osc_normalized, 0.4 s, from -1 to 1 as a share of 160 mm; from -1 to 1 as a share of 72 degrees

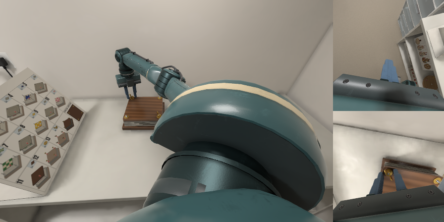R 515 -581 83, 0 0 -100, -64 -77 0, 28. L 428 251 203, 37 -1 -93, -1 -100 0, 0. Base. Head -64 40. Camera 66 -77 521, 33 -69 -64, -90 -43 0

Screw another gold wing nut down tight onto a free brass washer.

[-0.073, -0.014, 0.157, 0.000, 0.000, 0.000, 0.80, 0.000, 0.000, 0.000, 0.000, 0.000, 0.000, 1.00, 0.000, 0.000, 0.000, 0.000, 0.000]
